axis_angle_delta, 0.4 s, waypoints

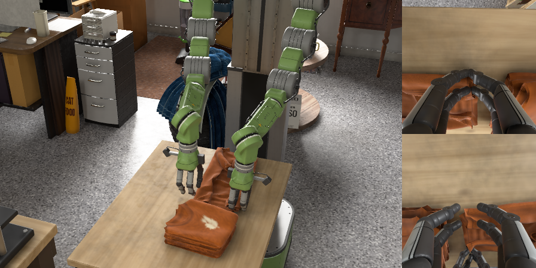R 595 -65 55, 1 6 -100, -100 3 -1, 30, tips 18 -23 147, 18 23 147, -18 23 147, -18 -22 147. L 594 104 24, 0 -5 -100, 100 0 0, 0, tips 19 3 147, 18 -6 148, -18 -4 145, -18 11 147. Base. Camera 1822 387 1024, -82 -28 -50, -33 94 1

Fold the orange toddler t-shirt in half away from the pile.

right position: 0.7 0.1 -0.3; rotation: -0.19 -0.14 0.97 1.5; gripper: 2.9; thumb: 0.0 0.0 0.0; index: 0.0 0.0 0.0; middle: 0.0 -0.1 0.0; ring: 0.0 0.1 0.0
left position: 0.0 0.0 0.0; thumb: 0.0 -2.9 -1.9; index: 0.0 4.0 -2.9; middle: 0.0 3.4 -2.4; ring: 0.0 -3.8 -2.5
base: 0.0 0.0 0.0
